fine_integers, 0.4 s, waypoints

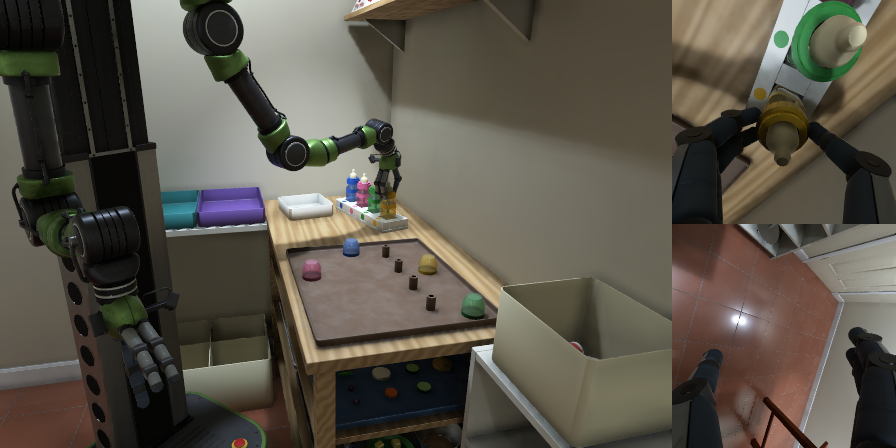R 471 -319 907, 66 -17 -73, 71 -18 68, 126, tips 0 -75 146, 12 74 147, -12 74 147. L 302 791 928, 0 0 -100, 17 98 0, 46, tips 0 32 145, 12 -31 146, -12 -32 146. Base. Camera 994 -642 1350, -51 80 -32, 84 54 0
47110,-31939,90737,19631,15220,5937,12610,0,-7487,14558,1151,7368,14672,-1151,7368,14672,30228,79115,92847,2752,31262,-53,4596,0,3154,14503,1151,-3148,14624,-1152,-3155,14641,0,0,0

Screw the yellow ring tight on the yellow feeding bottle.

47107,-31951,90735,19629,15219,5937,12610,0,-7483,14560,1152,7360,14675,-1151,7360,14675,30121,79055,92802,-558,31374,-71,5453,0,3630,14515,1152,-3686,14685,-1152,-3694,14704,4,-9,-4
